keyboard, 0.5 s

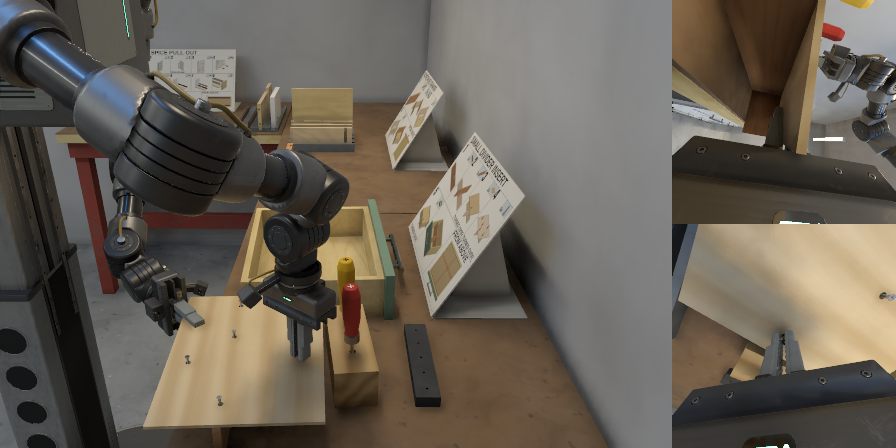R -57 558 725, -1 100 0, -78 0 63, 6. L -246 581 826, 67 0 -74, 0 -100 0, 5. Base. Camera 1469, 0 42 91, 100 0 0

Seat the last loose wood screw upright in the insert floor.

R> a1 r14 x4 L> x5
